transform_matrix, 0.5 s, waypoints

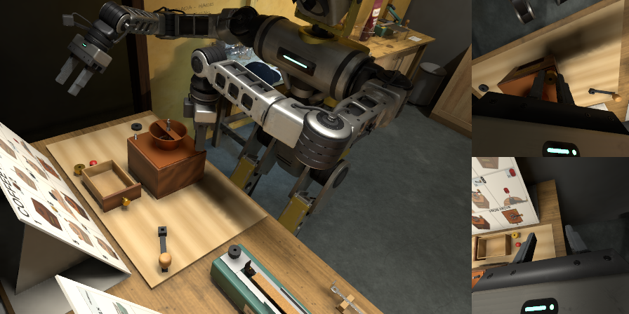R 522 -382 167, 67 0 -74, 0 -100 0, 58. L 361 -49 129, 0 0 -100, 59 80 0, 23. Base. Camera 854 452 643, -63 -49 -61, -70 70 16
right matrix: 0.738 0.004 0.674 0.522 0.003 -1.000 0.003 -0.382 0.674 -0.001 -0.738 0.167; gripper: 0.058
left matrix: -0.804 0.594 -0.001 0.361 0.594 0.804 0.002 -0.049 0.002 0.001 -1.000 0.129; gripper: 0.023
base: 0.000 0.000 0.000

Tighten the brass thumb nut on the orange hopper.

right matrix: 0.762 0.160 0.628 0.526 0.125 -0.987 0.101 -0.368 0.636 0.002 -0.772 0.161; gripper: 0.046
left matrix: -0.796 0.605 -0.001 0.360 0.605 0.796 0.002 -0.050 0.002 0.001 -1.000 0.146; gripper: 0.038
